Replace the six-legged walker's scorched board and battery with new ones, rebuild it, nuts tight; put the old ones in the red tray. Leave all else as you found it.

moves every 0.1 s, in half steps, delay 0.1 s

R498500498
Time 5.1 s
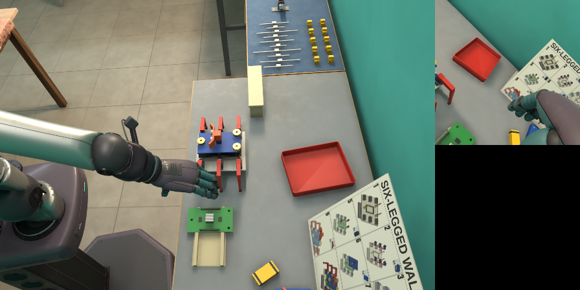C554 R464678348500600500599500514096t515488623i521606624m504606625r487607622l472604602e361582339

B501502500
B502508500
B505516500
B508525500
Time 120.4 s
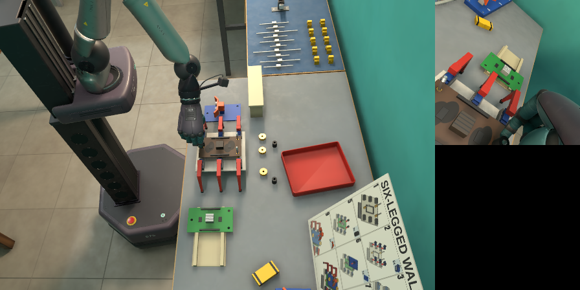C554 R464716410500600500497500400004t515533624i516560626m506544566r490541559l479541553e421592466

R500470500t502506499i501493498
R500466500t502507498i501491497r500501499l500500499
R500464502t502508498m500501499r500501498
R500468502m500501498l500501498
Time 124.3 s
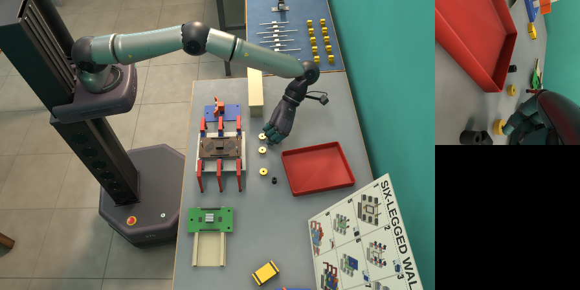C554 R518734422443582507488500401015t515526624i516567626m507544574r490540566l479539559e467657460

hold
hold
hold
R500512498
R502526498
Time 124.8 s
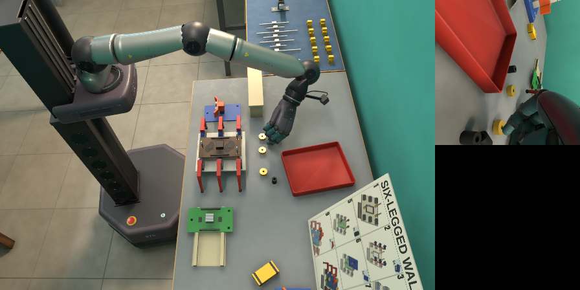C554 R519733422443582507488500401015t515526624i516567626m507544574r490540566l479539559e467658460

R502536498
R500534500
R498522500
hold
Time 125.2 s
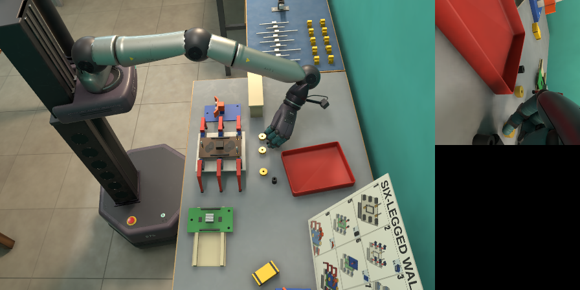C554 R519739422443582507488500401015t515526624i516567626m507544574r490540566l479539559e467663459

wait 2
Ri499501500
Rt500505500i500495500
hold
Ri500494500
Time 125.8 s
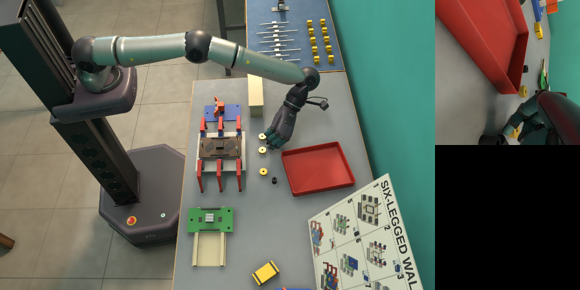C554 R520740422443582507488500401014t515526624i515567626m507544574r490540566l479539559e468664459

Rt500504500i501493499
Ri501493499
Rt500503500i501493499
Rt500504500i501495500
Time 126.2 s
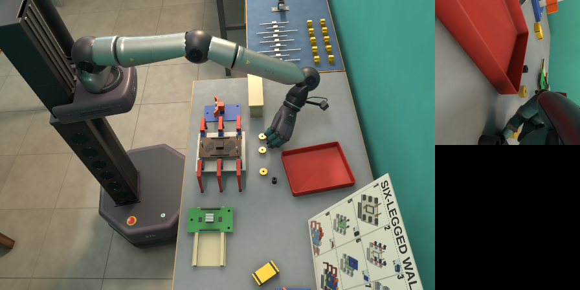C554 R519740422443582507488500401006t515531624i515562626m507544574r490540566l479539559e468664459

Rt500502499i500498499
Rt501506498i501494497m500500499r500500499l500500499
Rt501510497i502490496m500500497r500500497l500500497
Rt500506499i501492498l501500497
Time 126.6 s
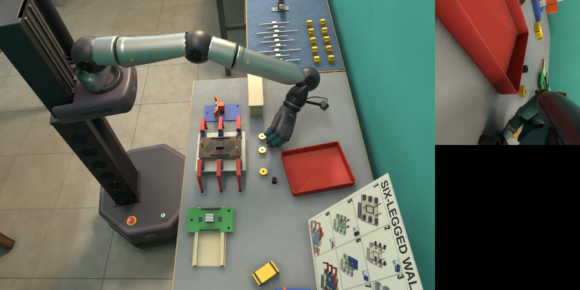C554 R519740422443582507488500401004t515533624i516560625m507544574r490540566l479539559e468665459

Rt500503499i500496499m500500497r500500497
Rt501504499i501495499m500500497r500500497l501501498
Rt501504499i501496499m500500497l500500498
Rm500500497r500501498l500500498
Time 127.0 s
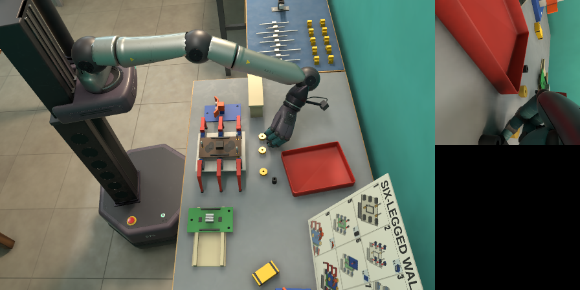C554 R519740422443582507488500401004t515533624i516559625m507544569r490540561l479540555e468664459

Rt500505499m500500497r500501498l500501498
Rt501507498i501494498m500500497r500501498
Rt501508498i501492498m500500497r500501498l500501498
Rt501509497i501491497r500501498
Rt501510497i502490497m500501498r500501498l500501498
Rm500501498
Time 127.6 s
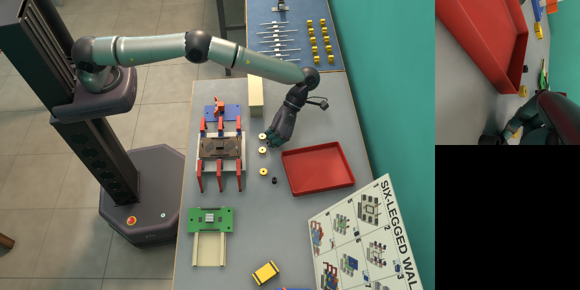C554 R519740422443582507488500401003t515533624i516558625m507544565r490542558l479541552e468664459

Rt501511497i502489496r499501498
hold
hold
R498494500
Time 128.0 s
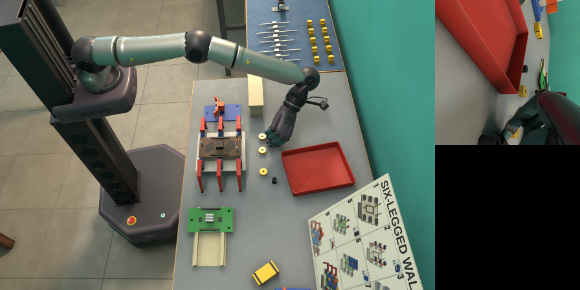C554 R519740422443582507488500401003t515533624i516558625m507545563r490543556l478542551e468665459

R498488500
R498476500t501509497i501491497
R498466502t500506499i500495499
R500468502t500504499i500496499m500499502r500500501l500499501
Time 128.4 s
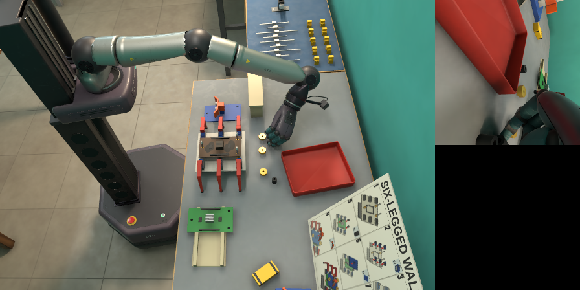C554 R519738422443582507488500401003t515533624i516558625m507545563r490543556l478542551e467663459

R500474502500500498500r500499502l501499502
R508478503496502488500m500499503r500499503
R515478506493506475500l501499502
R521482509489508463500
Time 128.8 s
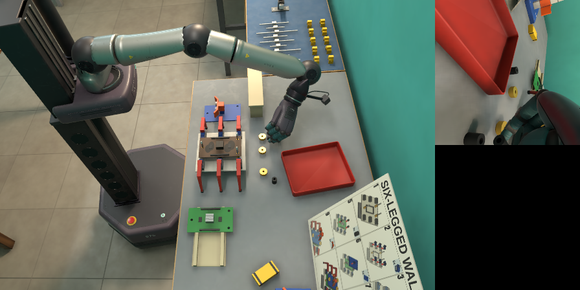C554 R520734422445583507487500401004t515533624i516559626m507544565r490542558l479541553e467659460

R523486509488510457500
R526492511486510455500
R528494511486510455500
R528494511486508455500t501505499
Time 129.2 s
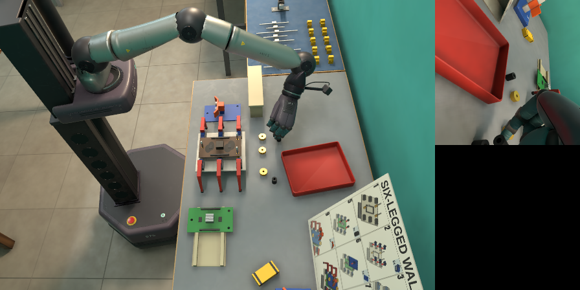C554 R526732424467594503481496402004t515533624i516559626m507544566r490542559l479540554e465647463

R528494511488508455500m500500501
R528496511488508455500e489466524
R528498511486510455500e489474526
R530502512486510455500
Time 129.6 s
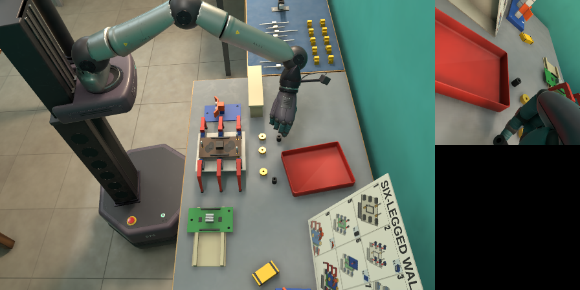C554 R532731425493600496475494403004t515533624i516559626m507544567r490542559l479540554e463639468

R530502512486510455500
R530504512488508455500
R528504511488508455500
R528506511486508455500
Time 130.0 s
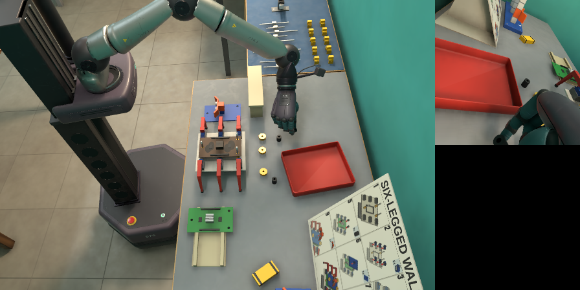C554 R538732427516598488468494405004t515533624i516559626m507544567r490542559l479540554e461636474

R528508511486508455500
R528510511486508455500
R528512511488510455500
R528516511488510455500
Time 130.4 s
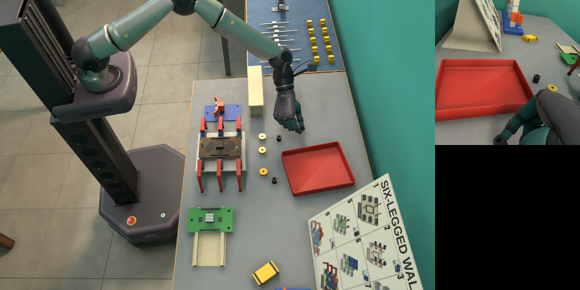C554 R545733429544587478461496408004t515533624i516559626m507544567r490542559l479540554e461639483

R528522511488508457500
R519530508490506469500e503568552
R508536503e501562540
R502526500
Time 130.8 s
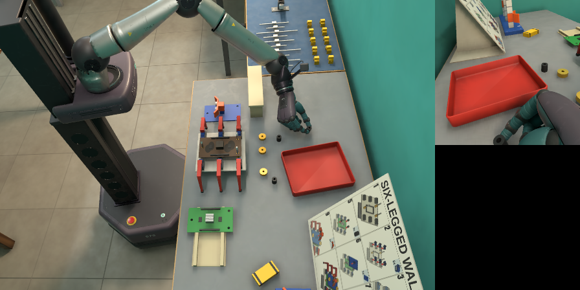C554 R551736430562572469456500410004t515533624i516559626m507544567r490542559l479540554e461648493

R498512500500500498500
R498502498
hold
hold
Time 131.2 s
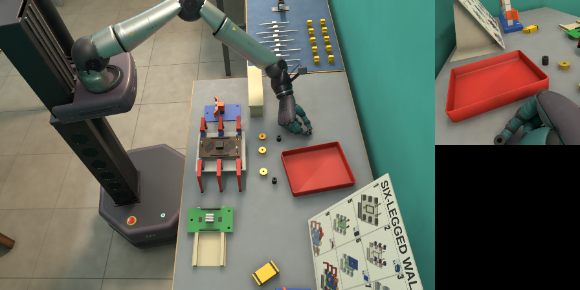C554 R551740431564570468456500410004t515533624i516559626m507544567r490542559l479540554e462653496

hold
R498500498
R497502496
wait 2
Rt499506498i501494498
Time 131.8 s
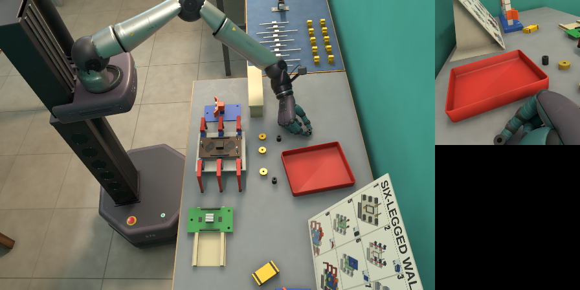C554 R551740430564570468456500410004t516533624i516559625m507544567r490542559l479540554e462653496

Rt499507498i501493498m500500499r500500499l500501499
Rt499509497i501492497m500501498r500501498
Rt500507498i501494498m500500498
Rt500502499i500498499m500500501r500500501l500499500
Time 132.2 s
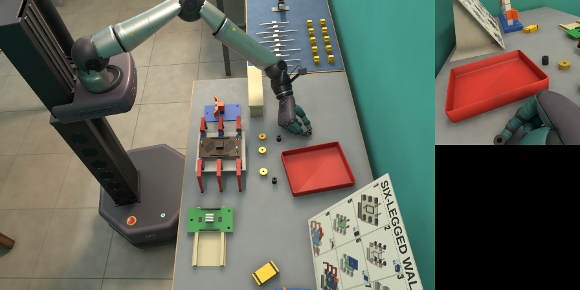C554 R551740430564570468456500410003t515533624i516558625m507544566r490542558l478541553e462653496

Rt500499500i500501500l500499501
Rt500496500i500503500
Rt500495500i499505500
Rt499489500i499512500m500499503r500499503l501500502
Rt499488500i499510500m500498504r500499504l500500503
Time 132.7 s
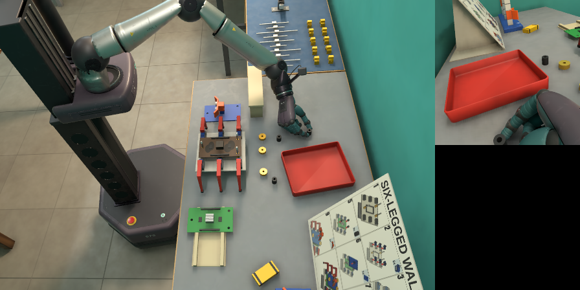C554 R551740430564570468456500410007t516530624i516561625m507544567r490542559l478540554e462653496

Rt499490500i500510500r500499505l500500503
Rt499493500i500506500m499499503r500499503l500500503
Rm499501504r500500502
Rt499503500i500499500r500500502l501499502
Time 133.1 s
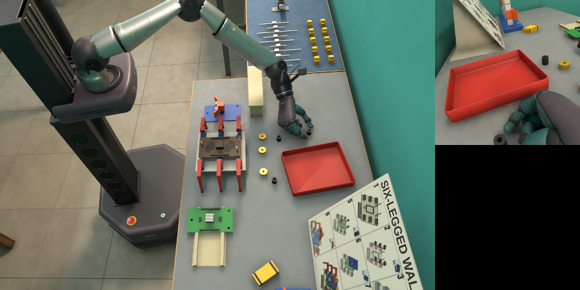C554 R551740430564570468456500410023t516519624i515572625m507542571r490541564l478540557e462653496

Rt500509499i501493499m500501500r500500499l501499500
R498496500t500511499i501492499m500500497r500500497l501500498
R500480500t500510499i501493499e495494507
R498460498t500507499i500495499m500500497r500500497l501501497e490484515
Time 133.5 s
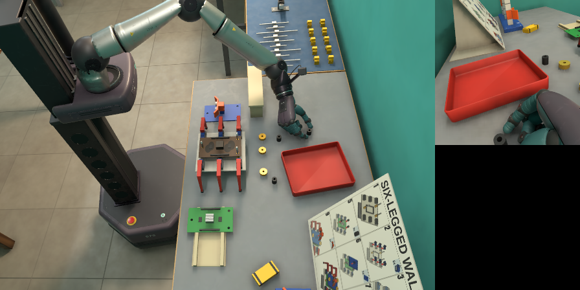C554 R551740430564570468456500410018t516523624i516569624m506543573r490540565l479539558e462653496

R485442494501498504500t500506499i500494499m500500497r500500497e483468524
R466434488503494510500t499493502i499505502m500500502r500500502l500500502e477442521
R437432478505490520500i499507502m500501505r500500502l500500502e469410506
R411434469508486527500m500501505e462388489
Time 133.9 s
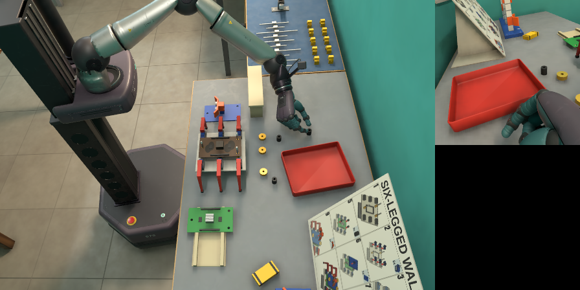C554 R549732430563572469457499410007t516532623i516563624m506543569r490540561l479540555e459648499

R392438464508484533500t500497500m500500502r500500502l500500502e454378476
R384444463509482535500m500500501r500500502e449380464
R380452465509482537500r500500502
R380458465509480537500l500499501
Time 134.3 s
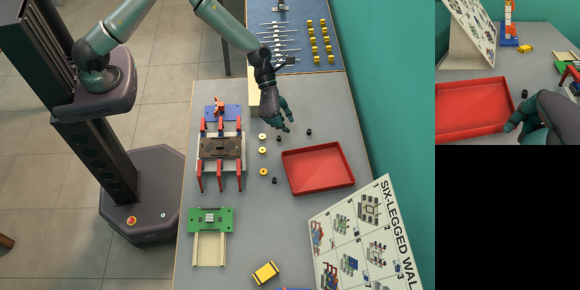C554 R531721424551583478466497406018t515524624i515570626m506543574r490540565l479540558e451627497

R382460463509480539500r500500501
R382464463511480539500
R384470459509482539500
R384476459509482537500
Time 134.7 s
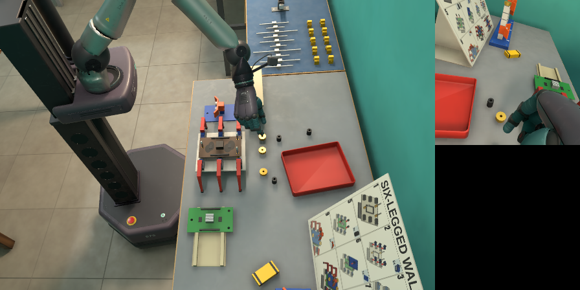C554 R510714419533594489479496402018t515524624i515570626m506543574r490540566l478539559e440609487

R384484459509480537500
R386494460511480537500e454454441
R403514468508484533500e475474451
R426534475505488526500
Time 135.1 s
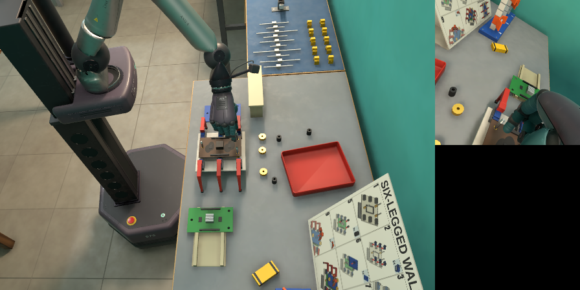C554 R488712412511599497492498400018t515524624i515570626m506543574r490540566l478539559e431599477

R456546486
R479546493
R492532497
hold
